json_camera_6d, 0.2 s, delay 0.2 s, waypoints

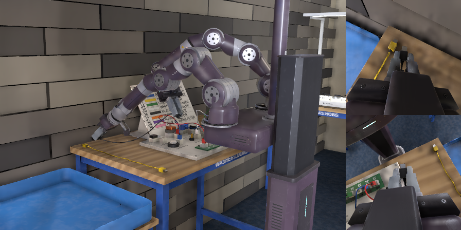R 20 -9 1547, 35 86 -38, -83 10 -55, 17. L -356 98 1712, -67 61 42, 40 -18 90, 17. Base. Camera 479, 1 -98 -20
{"right": {"position": [0.020, -0.009, 1.547], "rotation": [0.433, -0.508, -0.745, -0.830, 0.098, -0.549], "gripper": 0.017}, "left": {"position": [-0.356, 0.098, 1.712], "rotation": [-0.628, -0.769, 0.123, 0.398, -0.181, 0.899], "gripper": 0.017}, "base": [0.000, 0.000, 0.000]}

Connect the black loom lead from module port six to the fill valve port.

{"right": {"position": [0.023, -0.048, 1.544], "rotation": [0.433, -0.510, -0.744, -0.830, 0.098, -0.550], "gripper": 0.000}, "left": {"position": [-0.341, 0.054, 1.693], "rotation": [-0.633, -0.764, 0.124, 0.397, -0.183, 0.900], "gripper": 0.000}, "base": [0.000, 0.000, 0.000]}
